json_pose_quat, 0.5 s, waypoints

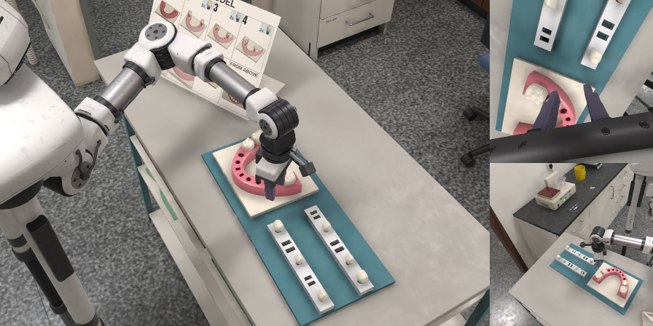R 595 -287 102, 0 0 -100, -96 -29 0, 40. Base. Camera -6 -826 1121, 45 48 -76, 72 -70 -1
{"arm": {"position": [0.595, -0.287, 0.102], "rotation": [0.002, -0.803, 0.596, -0.001], "gripper": 0.040}, "base": [0.000, 0.000, 0.000]}

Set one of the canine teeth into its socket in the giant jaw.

{"arm": {"position": [0.555, -0.339, 0.088], "rotation": [0.003, -0.583, 0.813, -0.001]}}
